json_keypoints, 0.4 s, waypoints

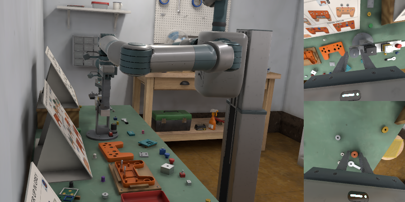R 612 -378 20, 0 0 -100, 46 -89 0, 37. L 563 135 174, 0 1 -100, 21 -98 0, 49. Base. Camera 478 1505 503, -8 -97 -22, -100 7 6
{"right": {"points": [612.8, -378.5, 140.1, 599.2, -352.8, 20.2, 625.7, -403.7, 20.0]}, "left": {"points": [562.4, 134.7, 293.9, 570.2, 101.7, 173.7, 555.6, 169.0, 174.0]}, "base": [0.0, 0.0, 0.000]}

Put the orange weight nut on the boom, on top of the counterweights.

{"right": {"points": [613.1, -378.2, 137.8, 599.9, -352.5, 17.9, 626.3, -403.4, 17.8]}, "left": {"points": [562.5, 134.9, 293.8, 570.4, 101.9, 173.7, 555.7, 169.2, 174.0]}}
